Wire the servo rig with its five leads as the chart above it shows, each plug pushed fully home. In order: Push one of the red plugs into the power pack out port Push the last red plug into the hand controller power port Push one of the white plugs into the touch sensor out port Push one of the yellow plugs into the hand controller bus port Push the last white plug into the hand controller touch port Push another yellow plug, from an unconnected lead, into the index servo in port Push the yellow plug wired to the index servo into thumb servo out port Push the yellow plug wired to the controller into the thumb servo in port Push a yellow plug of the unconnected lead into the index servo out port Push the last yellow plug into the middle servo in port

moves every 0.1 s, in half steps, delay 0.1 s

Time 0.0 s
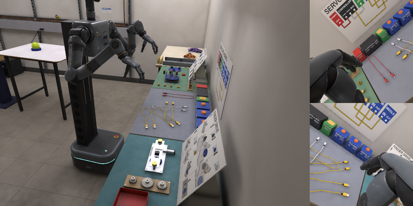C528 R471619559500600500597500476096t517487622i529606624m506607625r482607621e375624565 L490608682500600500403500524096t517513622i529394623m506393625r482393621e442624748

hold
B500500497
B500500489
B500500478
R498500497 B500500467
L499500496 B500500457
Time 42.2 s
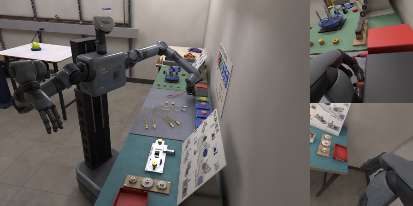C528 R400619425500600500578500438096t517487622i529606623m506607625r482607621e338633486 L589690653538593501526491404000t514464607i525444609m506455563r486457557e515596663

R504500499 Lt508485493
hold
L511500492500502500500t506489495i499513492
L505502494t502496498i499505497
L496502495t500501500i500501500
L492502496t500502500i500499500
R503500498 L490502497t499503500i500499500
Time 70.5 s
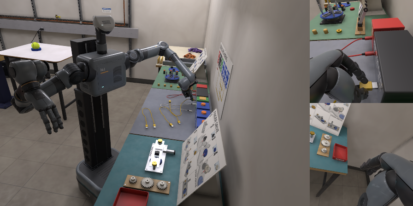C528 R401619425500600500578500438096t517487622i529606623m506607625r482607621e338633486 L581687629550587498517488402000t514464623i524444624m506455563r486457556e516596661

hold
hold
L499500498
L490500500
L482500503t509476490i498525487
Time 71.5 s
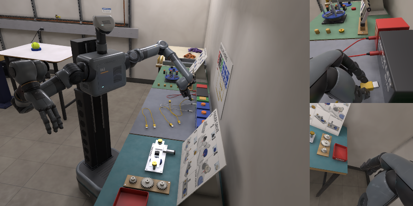C528 R401619425500600500578500438096t517487622i529606623m506607625r482607621e337633486 L577687629550587498517488402002t518467624i524442625m506455563r486457556e515595662

hold
L500500497502506496500
L499500496504512495500
L500498497505514494500
L500498497505512494500
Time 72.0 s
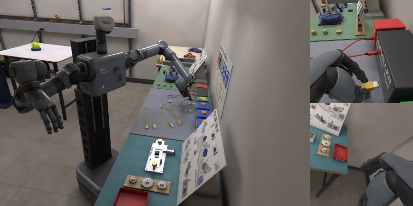C528 R401619425500600500578500438096t517487622i529606623m506607625r482607621e338633486 L577687629552585496511489401002t518467624i524442625m506455563r486457556e515595663

L500498500502508496500
hold
L501500502
hold
L502500499t503486496
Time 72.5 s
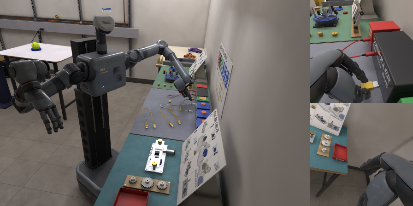C528 R401619425500600500578500438096t517487622i529606623m506607625r482607621e337633486 L578686629554584495505491401002t518467624i524442625m506455563r486457556e514594663

hold
hold
hold
L502500499
L505500496
L506500495
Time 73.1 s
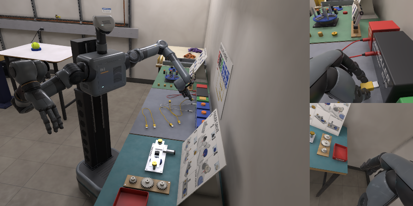C528 R401619425500600500578500438096t517487622i529606623m506607625r482607621e337633486 L578686628554584495506491401002t517467624i524442625m506455563r486457556e514594663

L508500497
L509498498
L507498500
L506500501
L508500501
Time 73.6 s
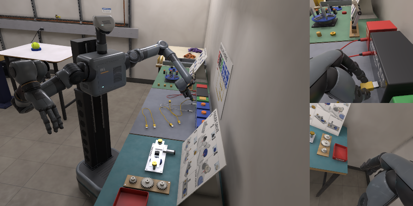C528 R401619425500600500578500438096t517487622i529606623m506607625r482607621e338633486 L580686628554584495506491401002t517467624i524442625m506455563r486457556e515595662

L510500503t504485495i499514494
L511500502t504482494i498517493
L511500502t505480493i498519492
Lt506478492i498522490
Lt508476491i498525488
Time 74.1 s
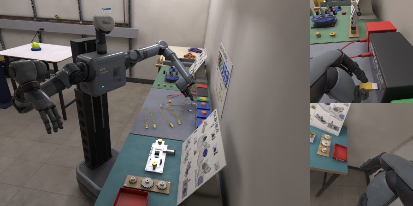C528 R401619425500600500578500438096t517487622i529606623m506607625r482607621e338633486 L581686629554584495506491401000t514465623i524442625m506455563r486457556e515595662

Lt509474489i498528486
R500500500 L506502495
hold
L500502497
L492502499
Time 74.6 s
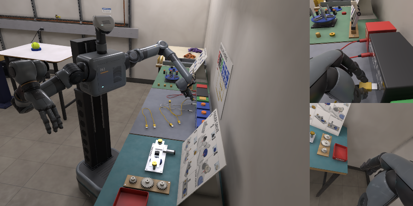C528 R401619425500600500578500438096t517487622i529606623m506607625r482607621e338633486 L581686629554584495506491401000t514464623i525442625m506455563r486457556e515595662

R503500498 L485502504
R502500499 L479500506t509482493i498521490
L484498505t509490497i499514495
L491500502
Lt506488496
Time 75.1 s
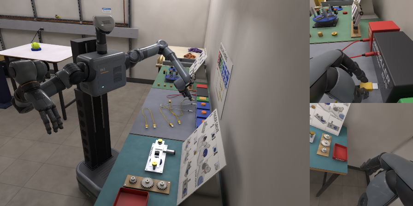C528 R401619425500600500578500438096t517487622i529606623m506607625r482607621e337633486 L577686629554584495505491401001t516466623i524442625m506455563r486457556e514594663

Lt503487496
hold
L500500500502502499500
L500500500506504498500
L499500498509506498500
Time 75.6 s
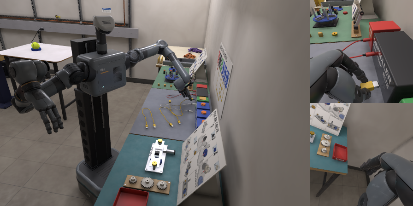C528 R401619425500600500578500438096t517487622i529606623m506607625r482607621e337633486 L577686629554584495504492400002t519467624i524442625m506455563r486457556e514594663

L500502497509508498500
L502502499507506500500
L500500500504502499500
hold
hold
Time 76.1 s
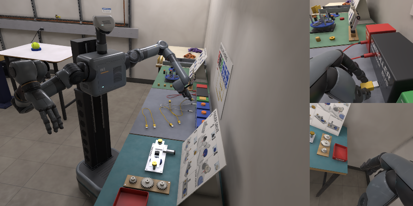C528 R401619425500600500578500438096t517487622i529606623m506607625r482607621e338633486 L577687629555584498500498400002t518467624i524442625m506455563r486457556e515595663

L503498498
L508496497t502487496
L508496497e504494495
L509498498
L509498498
